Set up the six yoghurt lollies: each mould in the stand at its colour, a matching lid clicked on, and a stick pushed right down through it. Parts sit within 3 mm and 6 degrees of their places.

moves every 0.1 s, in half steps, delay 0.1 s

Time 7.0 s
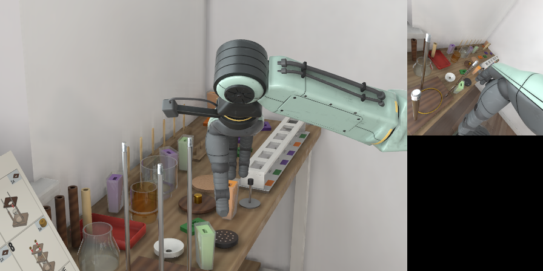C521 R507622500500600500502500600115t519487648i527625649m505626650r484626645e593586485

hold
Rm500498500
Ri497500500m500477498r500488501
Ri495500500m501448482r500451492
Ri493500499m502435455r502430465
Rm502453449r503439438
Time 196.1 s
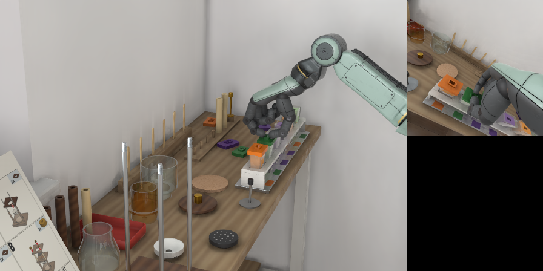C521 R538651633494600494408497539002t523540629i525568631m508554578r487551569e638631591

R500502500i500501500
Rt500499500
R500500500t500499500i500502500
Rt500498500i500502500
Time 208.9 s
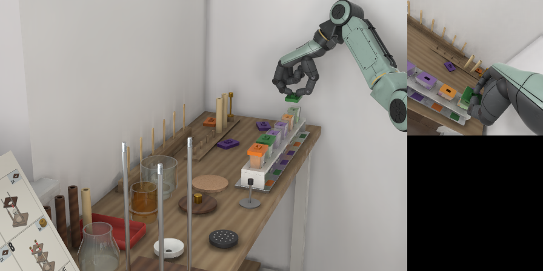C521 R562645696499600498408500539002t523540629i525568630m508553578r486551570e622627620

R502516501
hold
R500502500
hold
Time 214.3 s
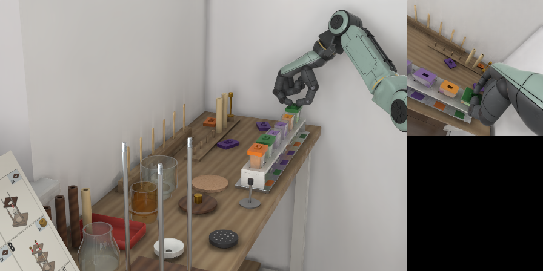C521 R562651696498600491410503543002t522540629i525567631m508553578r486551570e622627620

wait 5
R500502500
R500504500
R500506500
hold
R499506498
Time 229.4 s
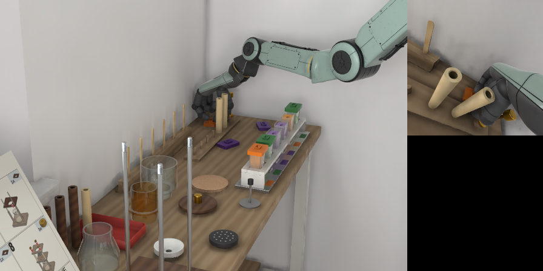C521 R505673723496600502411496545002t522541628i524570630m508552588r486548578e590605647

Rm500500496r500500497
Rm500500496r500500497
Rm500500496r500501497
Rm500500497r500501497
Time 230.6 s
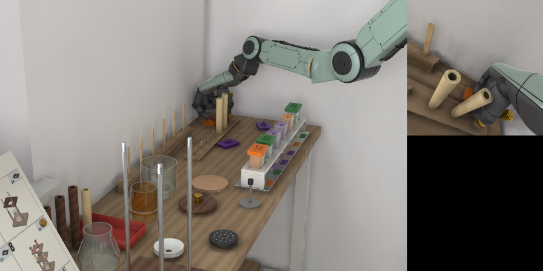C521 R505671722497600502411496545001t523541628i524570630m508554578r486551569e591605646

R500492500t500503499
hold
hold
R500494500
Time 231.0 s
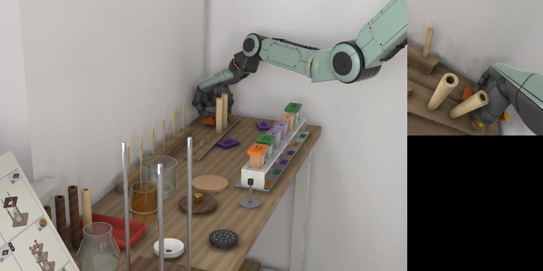C521 R505670722497600502411496545001t523541628i525569631m508554578r486551569e591605646

R500486500
R500482500
R500480500
R500474500
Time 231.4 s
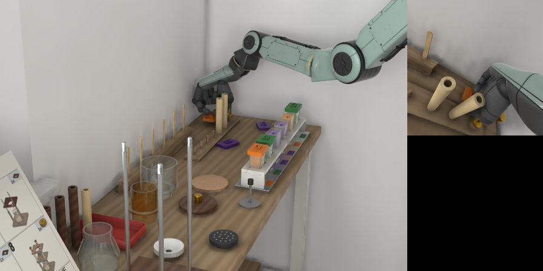C521 R505667722496600502411496546001t523541628i525569631m508554578r486551569e591606646

R500470500
R502466499
R502464499
R500464500
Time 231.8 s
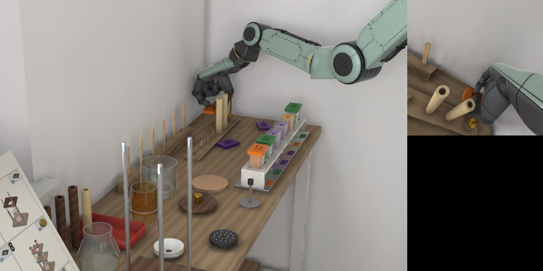C521 R505661722496600502411496545001t523541628i525569631m508554578r486551569e591606646

R498464501500500500500
R498462501
R500462500
R500462500
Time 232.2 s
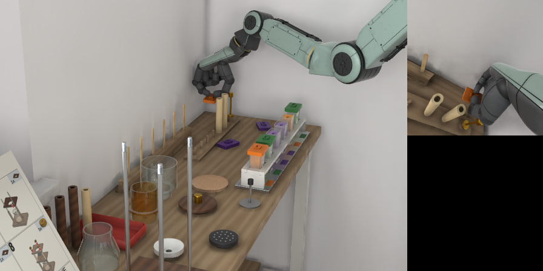C521 R505652722496600502411496546001t523541628i525569631m508554578r486551569e591605646

R500462500
R500460500
R502460499
R507464496
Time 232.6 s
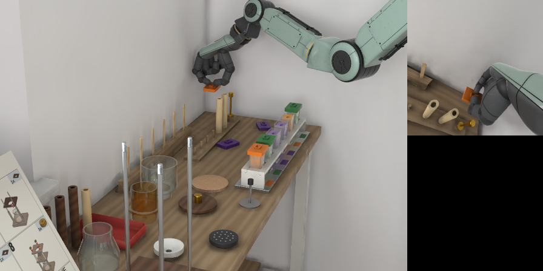C521 R505644722496600502411496546001t523541628i525569631m508554578r486551569e590604647

R510472493
R515480487
R520486482
R527492478
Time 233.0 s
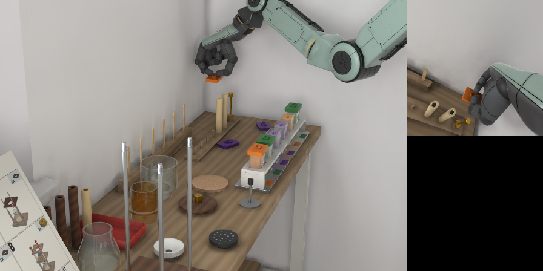C521 R508637720496600502411495546001t523541628i525569631m508554578r486551569e592606645

R533498472498498499500
R540500466
R545504462496498499500
R547504461i500496498
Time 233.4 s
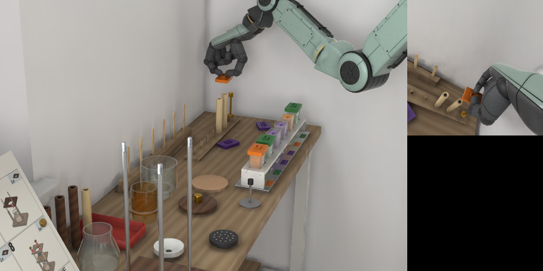C521 R516636713496600502411496545001t523541628i525569631m508554578r486551569e598613640

R547504461498498499500
R549504459498498499500
R547504459496498499500
R547504459
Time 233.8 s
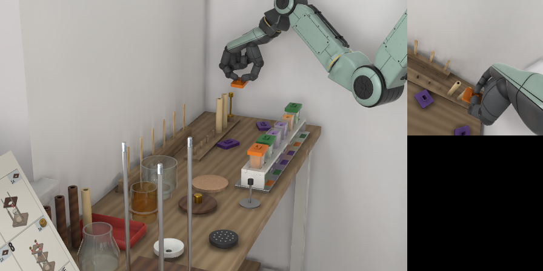C521 R526637706496600501410496544001t523541628i524569630m508554578r486551569e603618634

R549504461498498499500
R549504461498496499500
R549504461
R547506461496498499500
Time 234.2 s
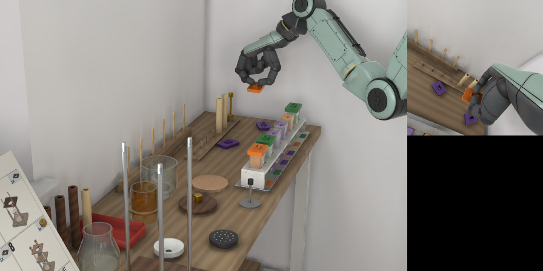C521 R538638696496600499409497542001t523541628i524569630m508554578r486551569e612624625

R547506459
R545504462497498497500
R544504464497498497500
R537506469496498499500
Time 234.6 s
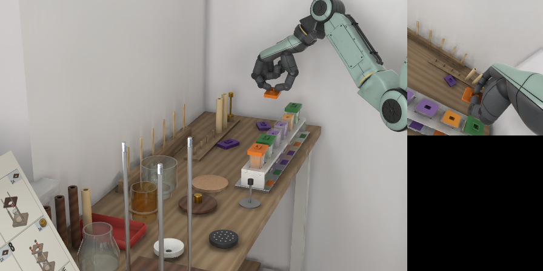C521 R549638687497600498409498542001t523541628i524569630m508554578r486551569e619627618

R530510473
R524516481498498499500
R519520486
R512524490
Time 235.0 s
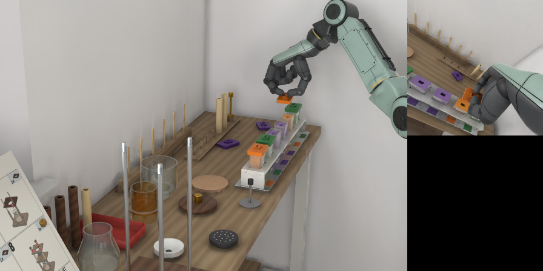C521 R555641682497600496409499541001t523541628i524569630m508554578r486551569e622629613

R506528492
R503524497
R502518499
hold
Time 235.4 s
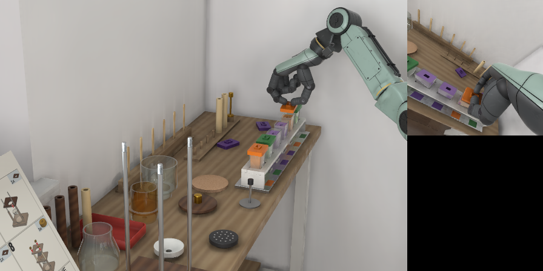C521 R557647680497600495408499540001t523541628i524569630m508554578r486551569e625630609

R500502500
hold
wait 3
R500500500498500501500
R500502500496500501500
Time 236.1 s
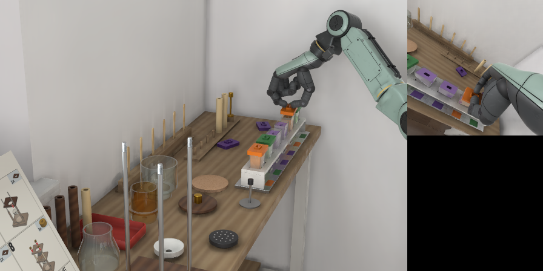C521 R557647680497600495408500540001t523541628i524569630m508554578r486551569e625630609

R500502500496500501500
hold
R500500500498500501500
R500502500496500501500
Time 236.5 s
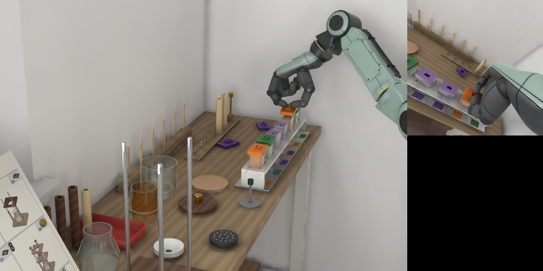C521 R556648680497600493408500540001t523541628i524569630m508554578r486551569e625630610

R500502500496500501500
hold
R501500502498500501500
R500500500496500501500
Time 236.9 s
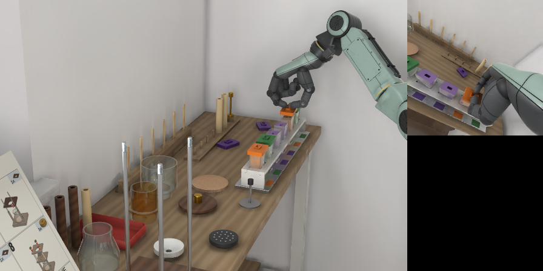C521 R556648680496599491408500540001t523541628i524569630m508554578r486551569e624630611

R500500500496498501500
hold
R499502502498500501500
R498502501496500501500
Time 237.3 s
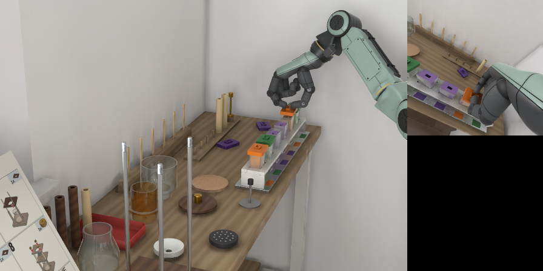C521 R556648680496599488408501540001t523541628i524569630m508554578r486551569e624629612

R500500500496500501500
R500500500
R500502500498500501500
R500502500496500501500
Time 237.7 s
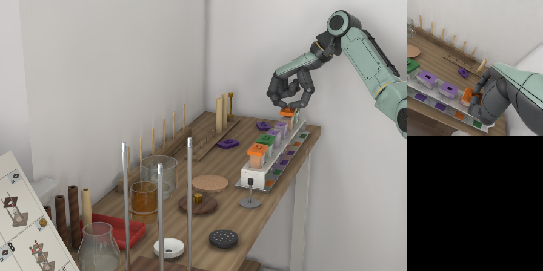C521 R556648680495599486408501539001t523541628i524569630m508554578r486551569e624629612

hold
R500500500498500501500
R500502500496500501500
hold
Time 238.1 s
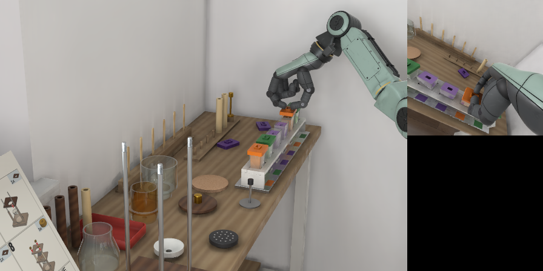C521 R556649680494598484408501540001t523541628i524569630m508554578r486551569e624629613

R500504500
R500506500
R500508500
R500506500
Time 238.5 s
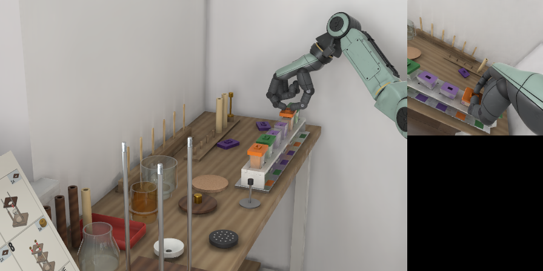C521 R556650680494598483408501539001t523541628i524569630m508554578r486551569e624629613

R500506500
R500506500
R500508500
R500508500
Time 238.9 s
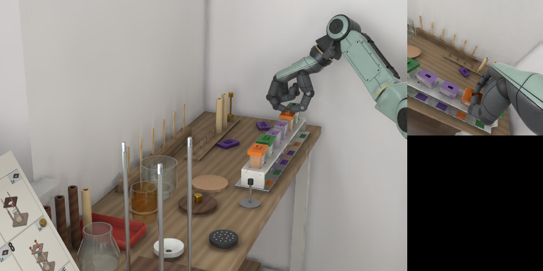C521 R556651680494598483408501539001t523541628i524569630m508554578r486551569e624629612

R500500500
hold
hold
hold
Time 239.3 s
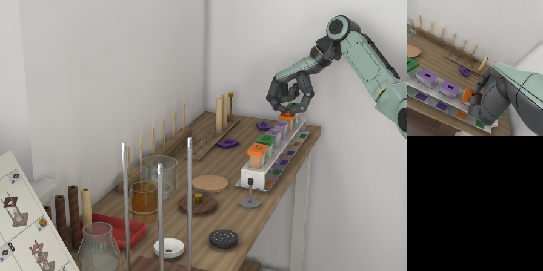C521 R556651680494598483408501540001t523541628i524569630m508554578r486551569e624629612

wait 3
R500502500
R500504500
R500506500
hold
R502506499498500501500
hold
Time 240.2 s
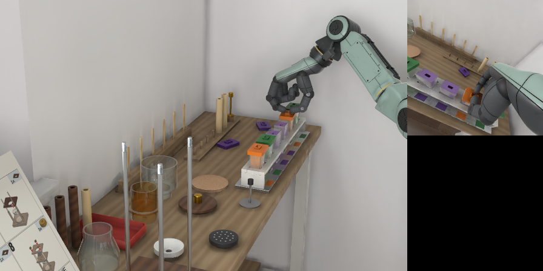C521 R556652680494598483408501539002t523541628i524569630m508554578r486551569e624629612

R500508500
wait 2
R500500500
hold
R500498500
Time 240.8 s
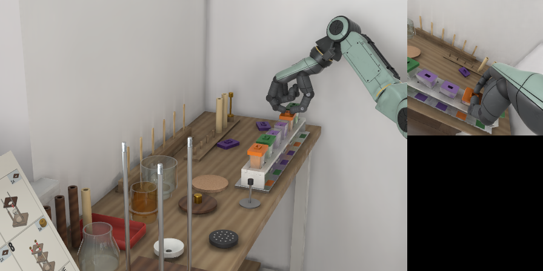C521 R556652680494598483408501540002t523541628i524569630m508554578r486551569e624629612

R502496499
hold
R500498500
hold
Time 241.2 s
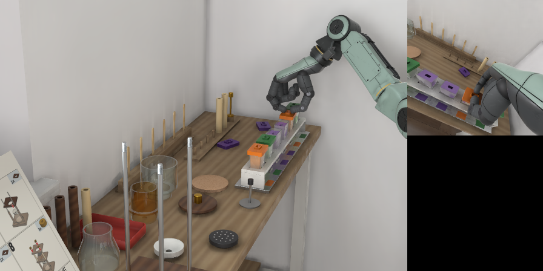C521 R556651680494598483408501540001t523541628i524569630m508554578r486551569e624629612

hold
R500498500
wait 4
R500502500t500502500i500498499
R500504500t500499500i500499500
Ri500501500
hold
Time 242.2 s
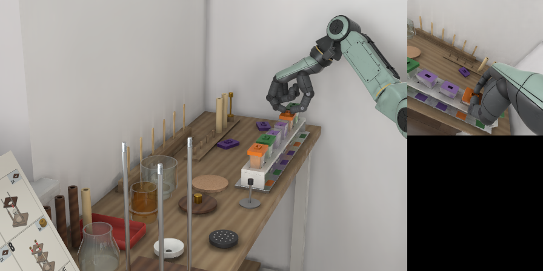C521 R556651680494598483408501540002t523540628i524569630m508554578r486551569e624629612

Rt500498500i500502500
Rt500497500i499504500m500499502r500499502
Ri499505500m500499506r500498506
Rm500500507r500499506
R500498500m499500507r500499506
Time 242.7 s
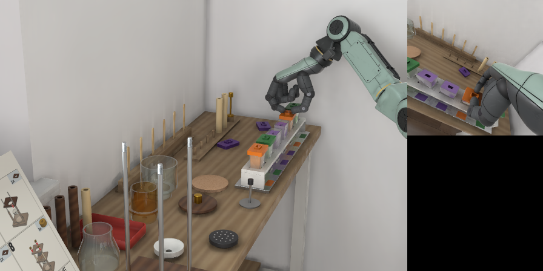C521 R556652680494598483408501540007t522537628i524574630m508553583r486549574e624629612

R500490500m499500506r500499505
R500480500
R497472505
R495468510m500500501r500500501
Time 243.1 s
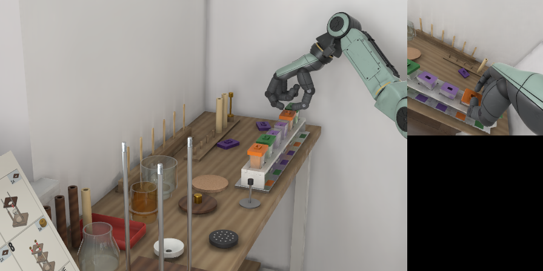C521 R556649680494598483408501540008t522537628i524575631m508553588r486548579e624629613

R494472516m500500501
R495478518500498500500
R494484516504496499500
R494490514508494498500
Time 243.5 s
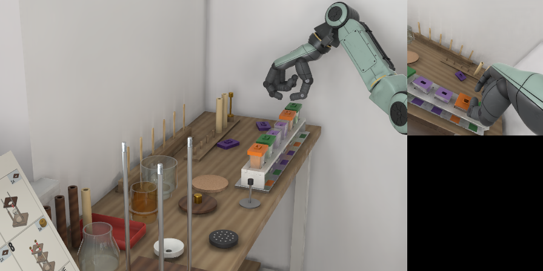C521 R555642684494599484408501538008t522537628i524575631m508552589r486548579e621627619

R494494514510492499500
R492494521512490499500
R490496530513488496500
R486498537513488496500
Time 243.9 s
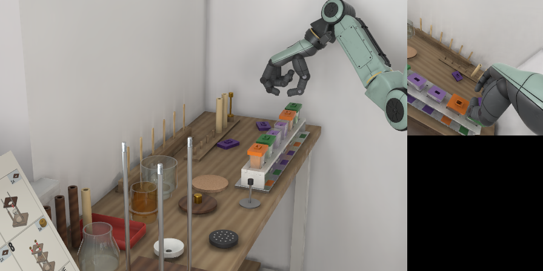C521 R553641688496600491405500532008t522537628i524575631m508552589r486548579e620627621

R483500549516486497500
R479500556520484496500
R477500559520484496500
R481500556518484497500
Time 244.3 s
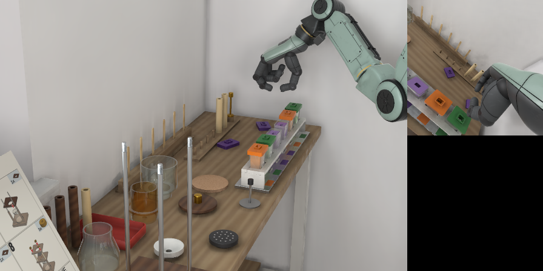C521 R549641700500600504402499521008t522537628i524575631m508552589r486548579e616624628

R484500546518486497500
R487502535516488497500
R489506526514490498500
R491510519512490499500
